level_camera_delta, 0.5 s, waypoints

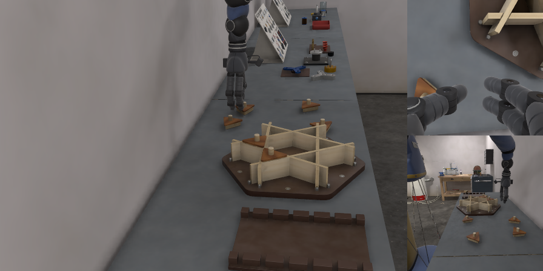R 80 541 1495, -3 100 -8, -30 -8 -95, 21, tips 0 -22 177, 15 21 178, -15 21 178. Camera 669, -3 40 92, 100 7 0

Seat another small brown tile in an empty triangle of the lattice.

R476520617500468499499t500499500i500500500m500500500
